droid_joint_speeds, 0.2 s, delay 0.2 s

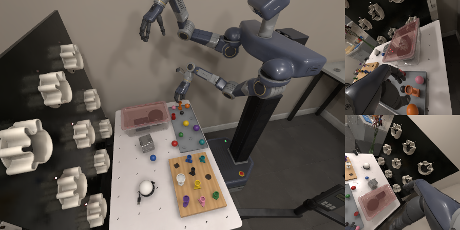R joints 23 110 -35 56 72 -109 3, 552 -152 571, 0 0 -100, 85 52 0, 96, tips 15 -12 123, 21 106 124, 4 106 125, -13 107 122, -28 104 102. L joints -79 55 39 53 -68 -97 83, 413 -176 107, -1 0 -100, -76 -65 0, 39, tips 15 -20 124, 24 -74 126, 7 -74 125, -10 -41 66, -21 -40 59. Torso joints 617. Base. Camera 605 750 881, -10 -70 -70, -99 17 -3

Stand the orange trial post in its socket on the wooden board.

[0.00, 0.00, 0.00, 0.01, 0.00, 0.00, 0.00, 0.00, 0.000, 0.000, 0.000, 0.000, 0.000, 0.000, 0.000, 0.000, 0.000, 0.000, 0.000, 0.000, 0.000, 0.000, 0.000, 0.01, -0.07, 0.01, -0.09, 0.04, 0.09, 0.12, 0.60, 0.000, 0.000, 0.000, 0.000, 0.000, 0.000, 0.000, 0.000, 0.000, 0.000, 0.000, 0.000, 0.000, 0.000, 0.000, 0.000, 0.000, 0.000, 0.00]
